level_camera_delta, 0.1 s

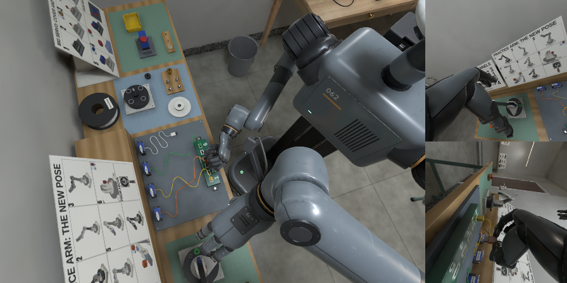R 21 911 229, -81 47 -34, 26 -24 -94, 3, tips 17 31 108, 25 57 110, 6 45 63, -14 43 56. L 53 531 9, 0 100 0, 75 0 66, 96, tips 17 13 122, 29 -106 123, 6 -107 125, -18 -107 121. Camera 993, 5 94 33, 100 -5 0

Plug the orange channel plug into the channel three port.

R502518500497500508497t501508497i499492495m500500500r500499500 L500500500
